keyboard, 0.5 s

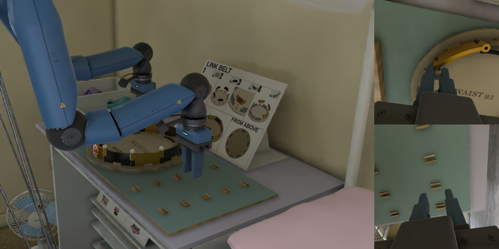R 25 536 1114, 0 100 0, 56 0 -83, 30. L -149 557 1622, 0 100 0, 57 0 -83, 13. Base. Camera 648, 1 34 94, 100 -2 0

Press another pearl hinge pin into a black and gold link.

L> f8 x13
